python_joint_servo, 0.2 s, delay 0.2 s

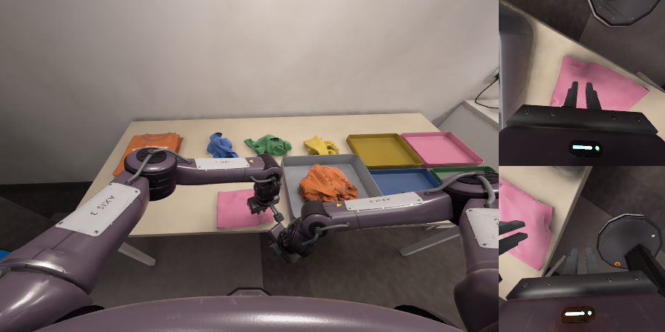R joints 72 43 -117 121 -43 -39 25, 325 -100 77, 21 20 -96, -76 -58 -29, 14. L joints 73 0 -105 70 -70 -18 5, 459 -57 77, 11 4 -99, -41 91 -1, 15. Torso joints 845. Base. Head 0 50. Camera 131 -17 755, 64 1 -77, 0 -100 -1
right.servo_j([1.250, 0.754, -2.040, 2.119, -0.754, -0.681, 0.444])
right.gripper.move(0.014)
left.servo_j([1.279, -0.008, -1.834, 1.220, -1.221, -0.306, 0.089])
left.gripper.move(0.015)
torso.move(0.845)
base.move(0.000, 0.000, 0.000)
head.move(0.000, 0.874)

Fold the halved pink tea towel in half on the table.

right.servo_j([1.209, 0.622, -1.951, 2.046, -0.960, -0.834, 0.779])
right.gripper.move(0.013)
left.servo_j([1.254, 0.173, -1.786, 1.402, -1.187, -0.424, 0.333])
left.gripper.move(0.013)
